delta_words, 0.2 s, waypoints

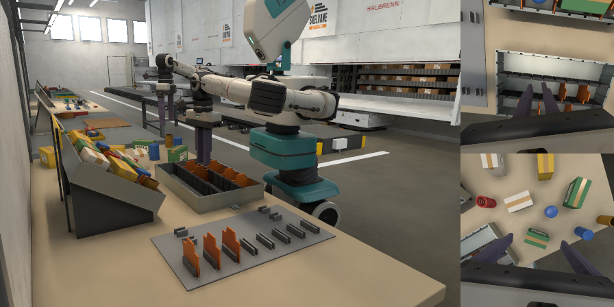R -284 222 1436, 0 100 0, 9 0 100, 128. L -89 295 1045, -1 100 0, -72 -1 69, 24. Base. Camera 1259, 0 25 97, 100 -1 0

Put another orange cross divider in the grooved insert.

R right 0 tipaway 0 L right 12 near 45 ccw 9 B500500500
